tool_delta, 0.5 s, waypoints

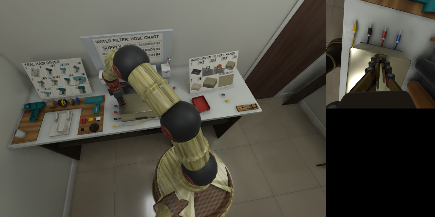R -298 859 563, 0 100 0, -41 0 91, 4. Head -32 59. Camera 987, 0 86 51, 100 -1 0

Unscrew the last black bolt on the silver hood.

R500499502500499372496
